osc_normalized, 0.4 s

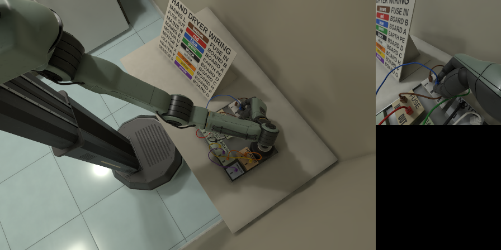R 593 -229 939, -32 41 -85, 82 58 -3, 0, tips 18 45 148, 23 68 150, 8 54 76, -13 52 67. Base. Camera 280 -512 2045, 5 28 -96, 90 -43 -8

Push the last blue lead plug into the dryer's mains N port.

[0.008, -0.011, 0.017, 0.000, 0.000, 0.000, 0.99, 0.000, 0.000, 0.000, 0.000, 0.000, 0.000, 0.000, 0.000, 0.000, 0.000, 0.000, 0.000, 0.000, 0.000, 0.000]
